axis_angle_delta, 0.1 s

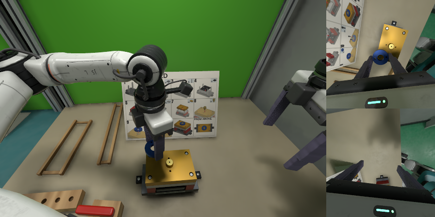R 460 -171 220, 0 0 -100, -99 -16 0, 128. L 360 147 152, 0 0 -100, -66 -75 0, 60. Base. Camera 149 32 506, 71 29 -64, 38 -93 0

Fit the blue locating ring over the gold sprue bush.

right position: 0.1 0.0 0.1; rotation: 0.81 -0.57 0.15 0.1
left position: -0.6 -3.5 -0.1; rotation: -0.03 -0.01 -1.00 14.0; gripper: 5.0
